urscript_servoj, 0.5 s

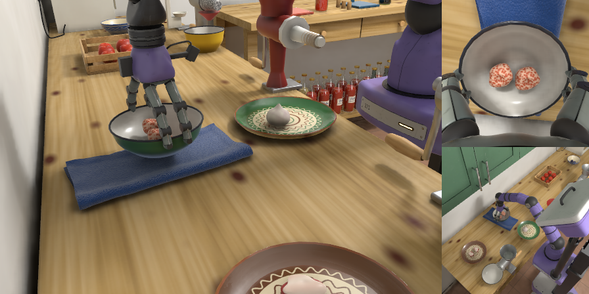R joints 8 48 15 71 -13 62 -92, 668 -2 912, 0 0 -100, -17 99 0, 126, tips 19 -88 137, 18 87 138, -18 89 137, -18 -88 137. Torso joints 514. Camera 785 679 1211, -29 -84 -46, -94 35 -4
servoj([0.1468, 0.8402, 0.2612, 1.2363, -0.2201, 1.0879, -1.6092])
rq_move(0)
set_thumb([0.019, -0.088, 0.137])
set_index([0.018, 0.087, 0.138])
set_middle([-0.018, 0.089, 0.137])
set_ring([-0.018, -0.088, 0.137])
set_torso([0.514])

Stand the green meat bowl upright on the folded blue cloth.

servoj([0.1357, 0.8736, 0.2569, 1.2530, -0.2268, 1.0377, -1.5943])
set_thumb([0.018, -0.072, 0.144])
set_index([0.018, 0.064, 0.147])
set_middle([-0.018, 0.065, 0.147])
set_ring([-0.018, -0.062, 0.147])
